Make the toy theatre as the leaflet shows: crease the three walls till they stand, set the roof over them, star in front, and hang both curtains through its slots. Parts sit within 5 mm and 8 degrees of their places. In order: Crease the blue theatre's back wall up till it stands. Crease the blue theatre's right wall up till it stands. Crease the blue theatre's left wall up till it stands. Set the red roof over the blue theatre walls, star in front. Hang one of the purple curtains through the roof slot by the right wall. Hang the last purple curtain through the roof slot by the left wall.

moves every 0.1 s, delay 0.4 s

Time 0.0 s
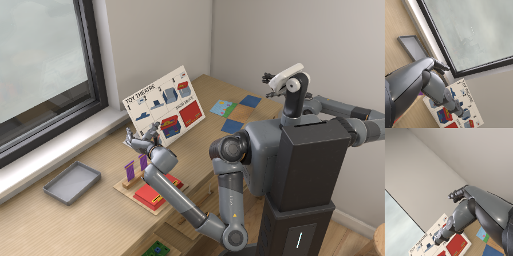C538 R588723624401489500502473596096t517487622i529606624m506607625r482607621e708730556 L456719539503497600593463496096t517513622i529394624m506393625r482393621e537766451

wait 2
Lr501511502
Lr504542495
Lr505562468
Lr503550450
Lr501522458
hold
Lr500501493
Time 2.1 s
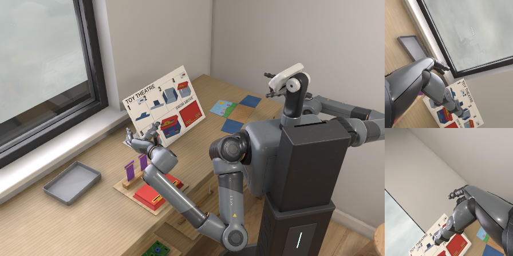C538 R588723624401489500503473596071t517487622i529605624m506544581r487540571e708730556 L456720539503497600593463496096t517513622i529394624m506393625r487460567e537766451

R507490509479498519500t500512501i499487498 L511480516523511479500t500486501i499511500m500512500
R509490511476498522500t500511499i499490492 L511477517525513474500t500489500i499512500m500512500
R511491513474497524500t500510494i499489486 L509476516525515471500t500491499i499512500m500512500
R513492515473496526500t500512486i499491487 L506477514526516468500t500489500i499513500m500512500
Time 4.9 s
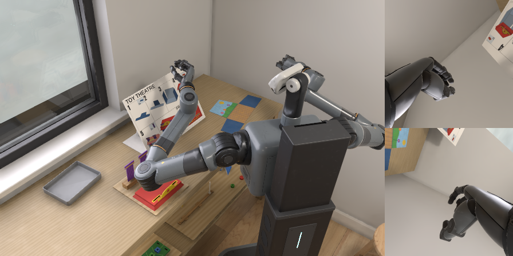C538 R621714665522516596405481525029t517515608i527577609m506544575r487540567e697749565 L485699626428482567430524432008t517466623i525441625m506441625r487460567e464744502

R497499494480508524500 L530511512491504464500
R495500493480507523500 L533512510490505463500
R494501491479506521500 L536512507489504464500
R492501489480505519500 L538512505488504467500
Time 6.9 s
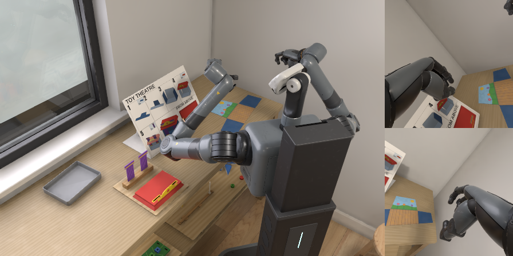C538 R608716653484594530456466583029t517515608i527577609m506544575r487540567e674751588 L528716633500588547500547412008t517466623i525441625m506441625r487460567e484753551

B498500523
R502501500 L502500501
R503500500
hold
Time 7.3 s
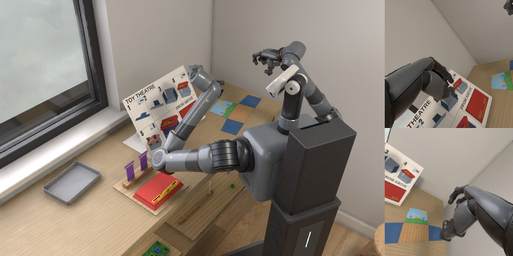C538 R582716652479594527443466574029t517515608i527577609m506544575r487540567e659751600 L507716618492588546515547413008t517466623i525441625m506441625r487460567e477753531

L500500501
hold
hold
hold
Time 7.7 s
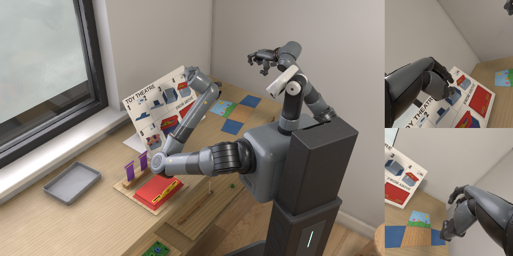C538 R579716651478594527441466573029t517515608i527577609m506544575r487540567e655751602 L505716616491588546517547413008t517466623i525441625m506441625r487460567e476753525

Le495495496
Le486485490
Le480478485
Le480474484
Le481473483
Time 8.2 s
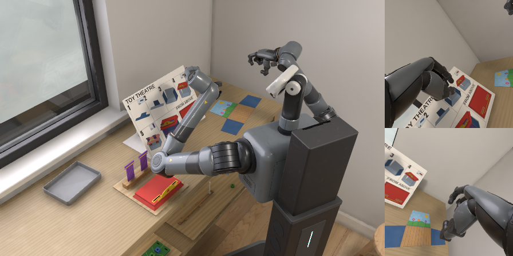C538 R580716651479594527441466573029t517515608i527577609m506544575r487540567e655751602 L505716617491588546516547413008t517466623i525441625m506441625r487460567e476753526

Le485475485
hold
Le497494496
hold
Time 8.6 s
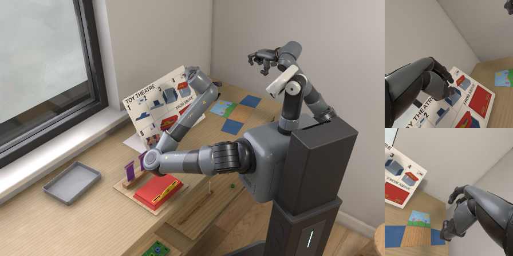C538 R580716651479594527441466573029t517515608i527577609m506544575r487540567e655751602 L505716617490588546517547413008t517466623i525441625m506441625r487460567e469745521

hold
hold
R494509504499499499500 L509510504
R487519508498497497500 L518520509
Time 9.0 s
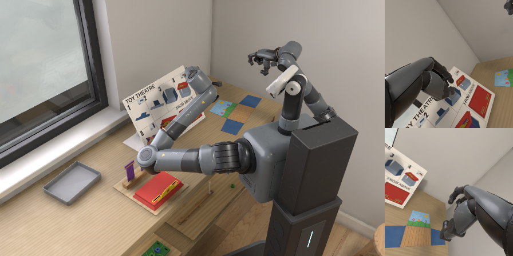C538 R580716651478594527441466573029t517515608i527577609m506544575r487540567e655751602 L505716617491588546517547413008t517466623i525441625m506441625r487460567e465738516

R481530513496495496500 L526530515500499500500
R477535515496494495500 L530535518501498500500
R475538516496494495500 L533538518
R475538516496494495500 L534538518501499500500
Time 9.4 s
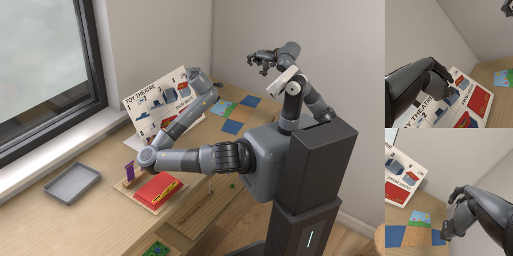C538 R578718652479594526440467573029t517515608i527577609m506544575r487540567e655751602 L507719617491588546517547413008t517466623i525441625m506441625r487460567e465738517

R475539516496494495500 L533539518
R474539516496494495500 L533539518500499500500
R474539516496494495500 L533539518500498500500e521514518
R475539516496494495500 L533538518501498499500e522513518
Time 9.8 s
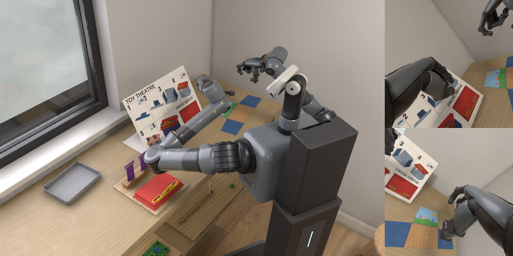C538 R568734659485597518432477569029t517515608i527577609m506544575r487540567e652753602 L520734625489588547518548414008t517466623i525441625m506441625r487460567e471745524

R475539516496494495500 L533538518e523514516
R474539516495494495500 L533538518501499500500e525514516
R473539516495494495500 L533538518e527512516
R474538515496494495500 L533538518501499500500e529511515
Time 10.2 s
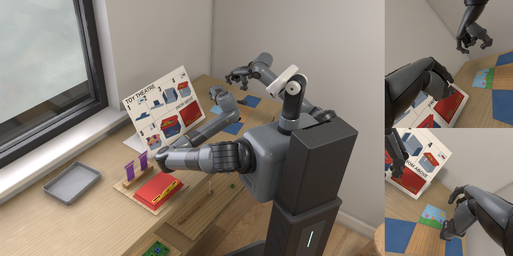C538 R558751665492599510424487564029t517515608i527577609m506544575r487540567e645753603 L535750633488588547520548415008t517466623i525441625m506441625r487460567e480752532

R474538515497494495500 L533539518e530510514
R474538516497495495500 L532538517501499500500e530509513
R475539515496495496500 L526536513e526508509
R478538513497495496500 L518533509500499499500e519507505
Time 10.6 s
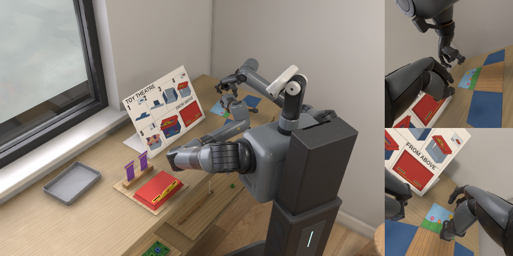C538 R547768672500600502418499557029t517515608i527577609m506544575r487540567e634752606 L549767641487587547522549416008t517466623i525441625m506441625r487460567e491758540

R486533508499497497500 L508527505
R493527503500499499500 L502522501
R498520501 L500517499
R499513500 L500513499
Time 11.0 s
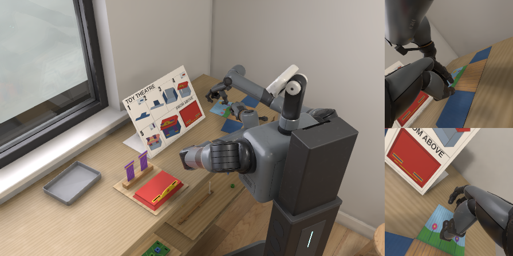C538 R537785679507600496414509550029t517515608i527577609m506544575r487540567e619747607 L561783648486587548523550416008t517466623i525441625m506441625r487460567e503762545

R500507501 L499510500
R500504502t500500499 Lt501506502
L498507503t501508503
Lt501509503
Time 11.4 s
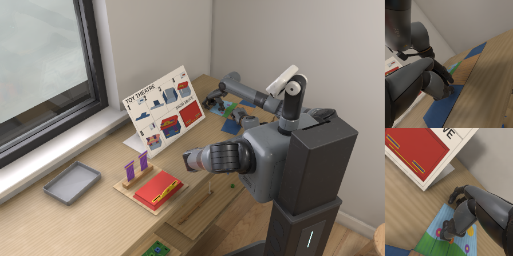C538 R534795680509599495413511548029t517515608i527577609m506544575r487540567e610745606 L563791648487587548524550417005t516462622i525441625m506441625r487460567e507764545

Lt501511504
Ri500502501 Lt501512504
R504503502 Lt501513504
R507503502 Lt502514504
R508504502 L499509503t501515503
R506504500 Lt501516503
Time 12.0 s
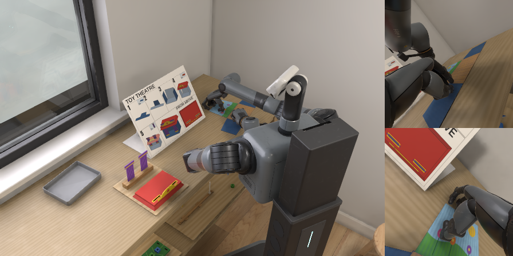C538 R534796680509600496413510548028t517516608i527576608m506544575r487540567e610745605 L563791648487586548524550417002t516459622i525441625m506441625r487460567e507764544

R505504499 Lt501517503
Lt501518503
R503502500i500497500 Lt502519504
R503500499 Lt502519504
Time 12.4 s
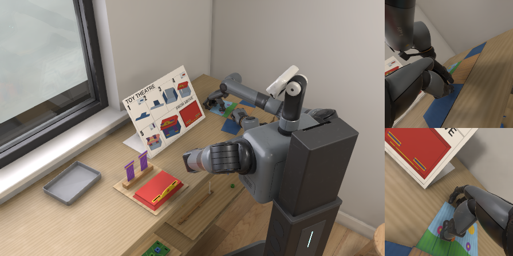C538 R535796680509600496413510548029t517516608i527578609m506544575r487540567e612746606 L563791648487586549524550417003t517460623i525441625m506441625r487460567e507764544

R503498499i500495500 Lt502520504
R503494500 Lt501520503
R504489500i499493499 Lt501521503
R505485499i499491498
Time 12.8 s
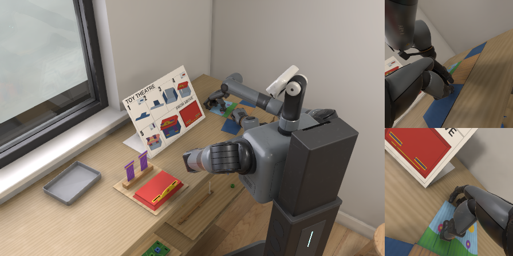C538 R536795679509600496413509548030t517516608i527581610m506544575r487540567e614747606 L563791648487586549524550417004t517461622i525441625m506441625r487460567e507764545

R507481497 Lt501522503
R511476496i499490497
R517473493i499489497 L499511501t500522504
R523472491i499488497
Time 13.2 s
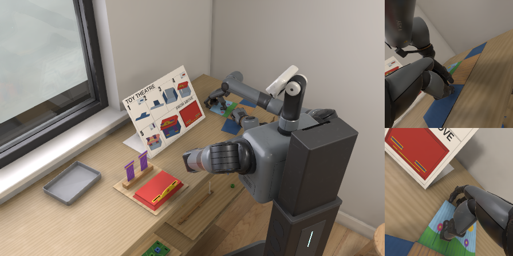C538 R537792679509600496413510549031t517516608i527582611m506544575r487540567e615747606 L563791648487586549524550417005t517463623i525441625m506441625r487460567e507764545

R528476487 Lt499522504
R533482485i499489498 Lt499523503
R537491485
R540499487i500496501 Lt498524502
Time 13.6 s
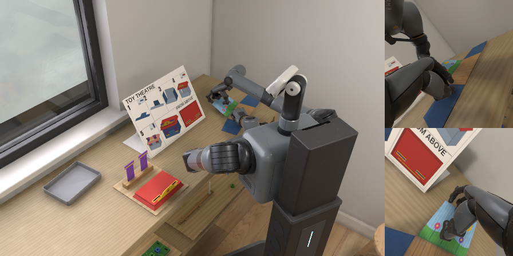C538 R540781677508600496413509549030t517516608i527581609m506544575r487540567e620747607 L563791648487586549524551417007t518464623i525441625m506441625r487460567e507764545

R544506489i500500503
R546512489i500504504
R544520490i501507505 Lt497525503
R538523492i501506502
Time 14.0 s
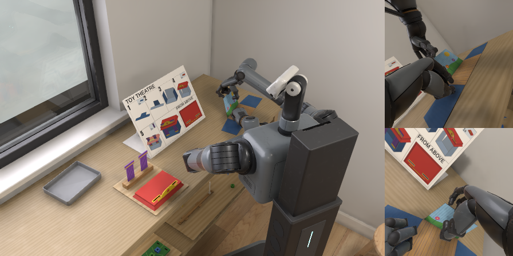C538 R552770670508600497413508549025t517516608i526570605m506544575r487540567e633750607 L563790648487586549524551417006t518464624i525441625m506441625r487460567e507764545

R531527492i500505501
R525529493
R518529494i500502500
R512526496
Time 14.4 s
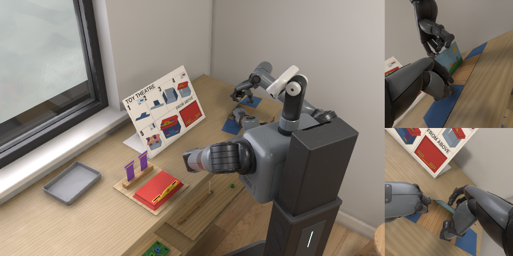C538 R571774665509600496413509548026t517516608i526572609m506544575r487540567e649756601 L563790648487586549524551417007t517464623i525441625m506441625r487460567e507764545

R507521498
R503516500
R501513501
R500510501i500500499
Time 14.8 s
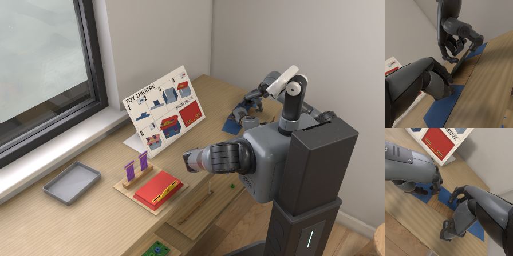C538 R582785661509600496413510548029t517516608i527577610m506544575r487540567e659761593 L563790648487586549524551417007t517464623i525441625m506441625r487460567e507764545

R500507501
hold
Ri500501501
Ri500501502
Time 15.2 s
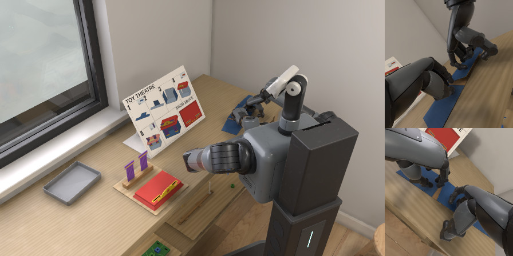C538 R584792660509599495413510548029t517516608i527577609m506544575r487540567e661763590 L563790648487586549524551417007t517465623i525441625m506441625r487460567e507764545

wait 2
R501498501i500501502
R501490501
R500475501
R500463504i500500501 Lt497524503
R506462517500505500500
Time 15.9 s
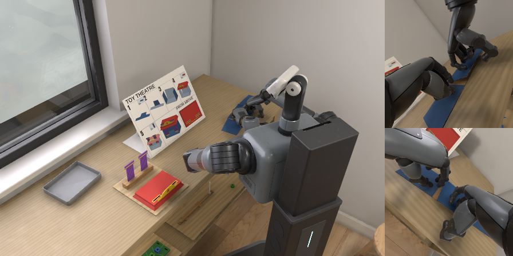C538 R584792660508600496413509548028t517516608i527577608m506544575r487540567e661763590 L563790648487586549524551417007t517464623i525441625m506441625r487460567e507764545

R513469531499511500500i500499499
R518477541499515500500 Lt497524502
R519484545500516500500 L498510501
R519495545500517500500 L497501501
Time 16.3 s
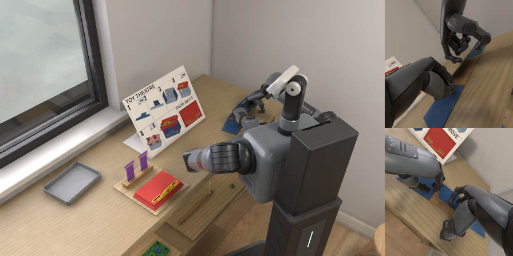C538 R584782660509599495413510548029t517516608i527578610m506544575r487540567e661760593 L563790648487586549524551417007t517464623i525441625m506441625r487460567e507764545

R519504545500518500500 L498490500
R519510544500518500500 L498482500
R519512543501518499500 L500480502500501501500t499509501e496491505
R519515542501518499500 L506485512501508501500t501489500
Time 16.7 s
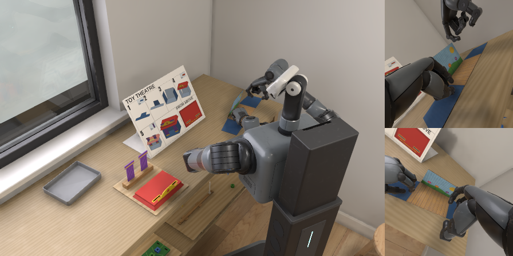C538 R591771675508599493424510564028t517516608i527577609m506544575r487540567e658753600 L563790648487586549524551417007t517465623i525441625m506441625r487460567e507764545

R518519540501518500500 L512495523500515500500t502481499
R512530530501516500500 L513505526500516500500t502482498
R507540518501513499500 L512511522500513499500
R504540508502508499500 L507517512500508499500
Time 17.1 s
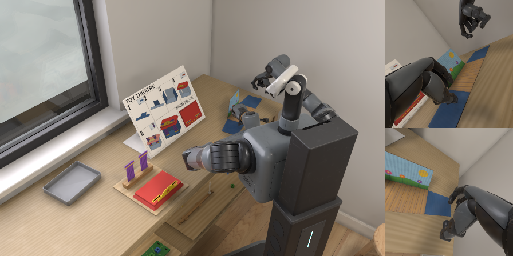C538 R599774694506599490444511582028t517516608i527577609m506544575r487540567e651748605 L563784649487587548523550416029t514487625i525441625m506441625r487460567e506762546

R501534502 L502519504
R500525499501501500500 L500518500
R500516499 L500513499e501502499
R499509500 L500510499
